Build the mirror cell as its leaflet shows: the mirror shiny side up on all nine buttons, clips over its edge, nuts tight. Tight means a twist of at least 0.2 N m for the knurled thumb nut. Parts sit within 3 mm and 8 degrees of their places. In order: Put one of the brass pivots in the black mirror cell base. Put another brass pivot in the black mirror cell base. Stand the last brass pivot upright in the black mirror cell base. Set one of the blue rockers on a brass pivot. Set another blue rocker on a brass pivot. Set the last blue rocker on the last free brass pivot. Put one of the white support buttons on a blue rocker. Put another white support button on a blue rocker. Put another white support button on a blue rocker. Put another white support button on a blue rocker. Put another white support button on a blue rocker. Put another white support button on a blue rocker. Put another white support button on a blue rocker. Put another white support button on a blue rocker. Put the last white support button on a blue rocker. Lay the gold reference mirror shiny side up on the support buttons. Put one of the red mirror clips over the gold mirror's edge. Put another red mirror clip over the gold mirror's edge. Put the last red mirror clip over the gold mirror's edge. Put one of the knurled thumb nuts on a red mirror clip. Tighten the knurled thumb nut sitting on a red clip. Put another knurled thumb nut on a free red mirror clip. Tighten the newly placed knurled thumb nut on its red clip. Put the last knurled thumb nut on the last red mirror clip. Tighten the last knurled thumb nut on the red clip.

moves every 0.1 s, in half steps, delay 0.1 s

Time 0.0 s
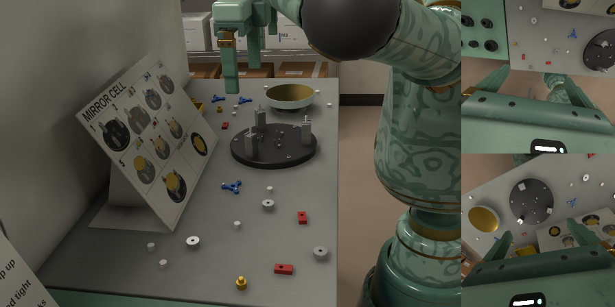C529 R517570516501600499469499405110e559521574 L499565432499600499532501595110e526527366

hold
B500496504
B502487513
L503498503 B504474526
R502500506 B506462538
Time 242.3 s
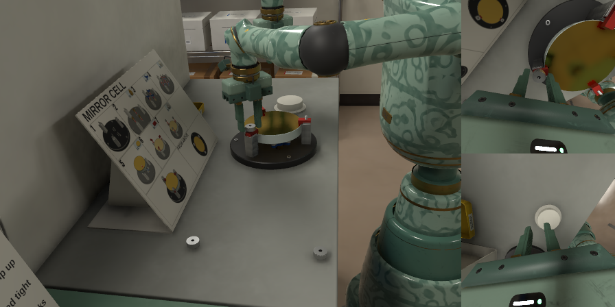C529 R525608598501600501594499534025e577559648 L502624510498600499587502549034e537559446

L500498500500394500500
L500498500500394500500
L500498500502394499500
L502498499502394499500
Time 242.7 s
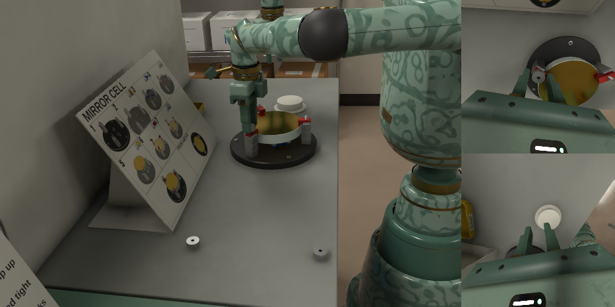C529 R525608598501600501594499534025e577559648 L501624510499600498528502596034e537554447

L502500499500394500500
L503500500500392500500
L501498502500394500500
L501498502500402500466
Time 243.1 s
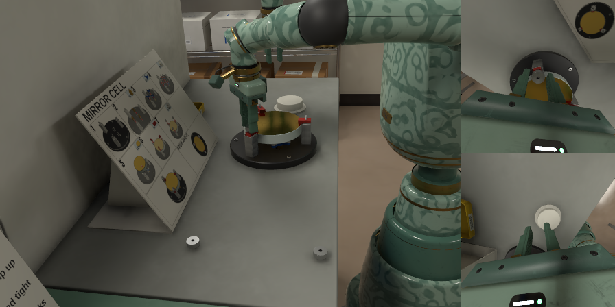C529 R525608598500600501594499534025e577559648 L501624508501600499453502588034e537548449

L500498500500438500500
L500498500501486502500
L500498500501542502500
L500498500500584500500
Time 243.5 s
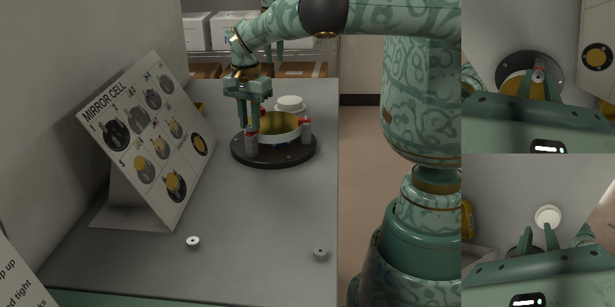C529 R525608598500600501594499534025e577559648 L502624508501600499419502559024e537545451

L500498500500602500500
L500498500500604500500
L500496500500604500500
L500496500500604500500
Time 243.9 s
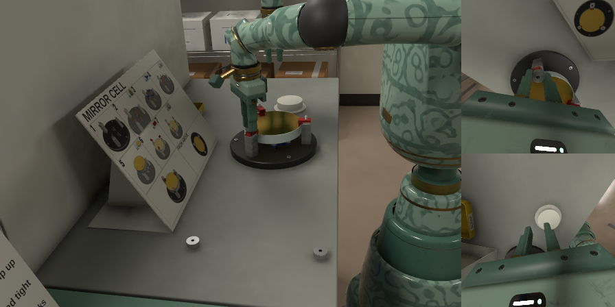C529 R525608598501600501594499534025e577559648 L501624509500600498473502596024e537550448

L500498500500604500500
L500498500500604500500
L500498500500604500500
L499498498500604500500
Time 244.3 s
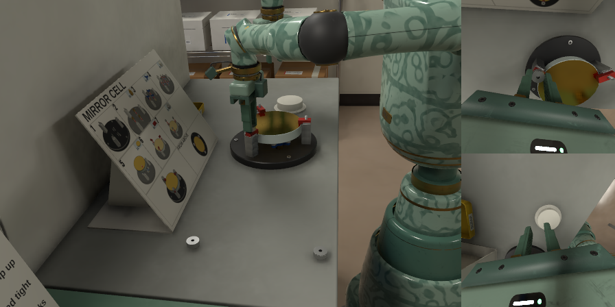C529 R525608598500600501594499534025e577559648 L502624510499600498546502589024e536556447

L500498497502604499500
L500498497500604500500
L500498497500606500500
L499498498500604500500
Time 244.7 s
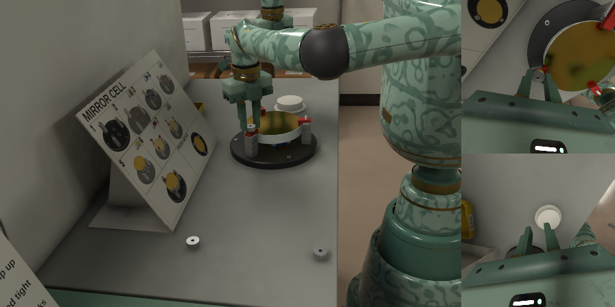C529 R525608598500600501594499534025e577559648 L503624511499600500595501532024e537562446

L499498498500604500500
L499498498500602500500
L499498498500604500500
L499498498500604500500
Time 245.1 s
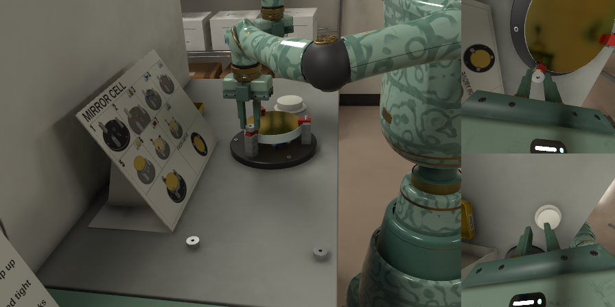C529 R525608598500600501594499534025e577559648 L504624510499600501591501459024e537567446

L499498498500604500500
L499498498501600502500
L497498497501588502500
L496498498501572502500
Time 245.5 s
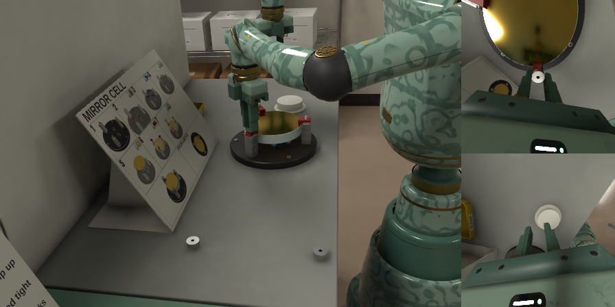C529 R525608598500600501594499534025e577559648 L504624509501600501538501408024e538572446

L496498498500564503500
L496498498500560503500
L496498498498560501500
L496498498500558500500
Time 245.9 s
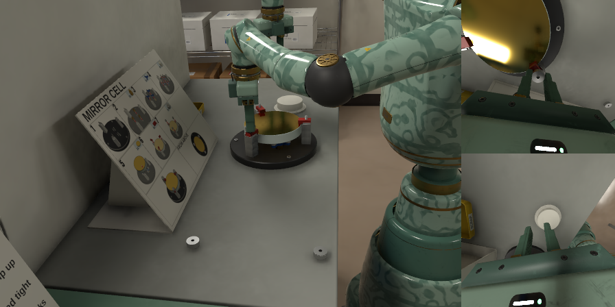C529 R525608598500600501594499534025e577559648 L504624508501600501491501400024e539575446

L497498500500546500500
L499498498501532502500
L500498497500524503500
L500498497498520501500
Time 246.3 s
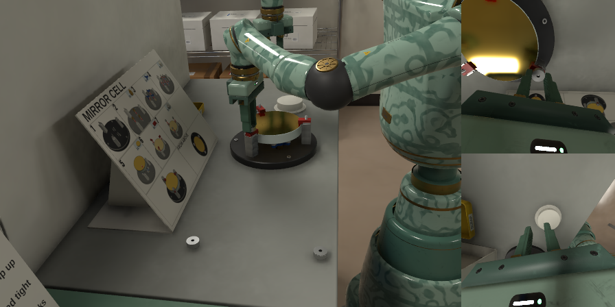C529 R525608598501600501594499534025e577559648 L503624508501600501459501409025e539577447

L502498496499520498500
L502498496500520500500
L500498497498520501500
L500498497498520501500
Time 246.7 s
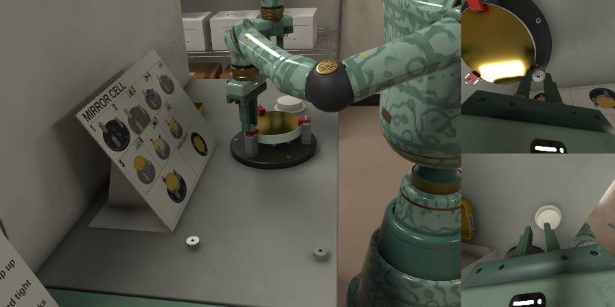C529 R525609598501600501594499534025e577559648 L503624508501600501446502416024e540578447

L500498497500520500500
L502498496500520500500
L502500496498522501500
L499500496497522500500
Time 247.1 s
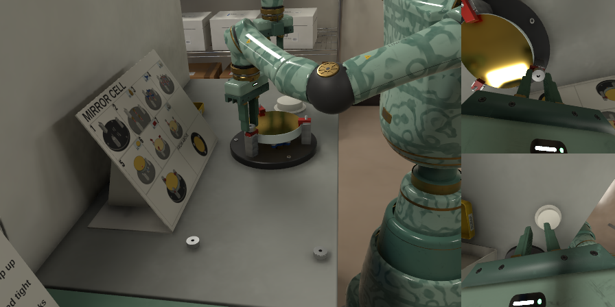C529 R525608598500600501594499534025e577559648 L503624508501600501434502425024e540579447

L502498499500494500500
hold
hold
hold
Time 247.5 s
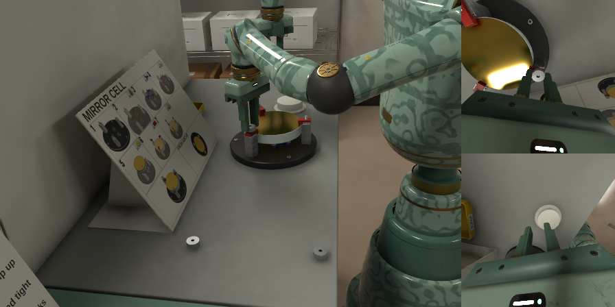C529 R525608598500600501594499534025e577559648 L503624508501600501433502426024e540579447

hold
L500498500500526500500
L500500500500554500500
L502500499500570500500
L500500497500568500500
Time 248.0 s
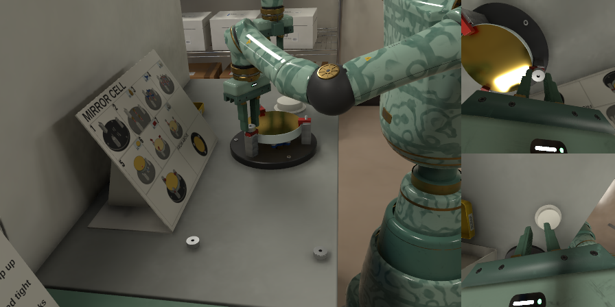C529 R525608598500600501594499534025e577559648 L503624508501600501421502439025e540580448

L500500497500544500500
hold
hold
hold
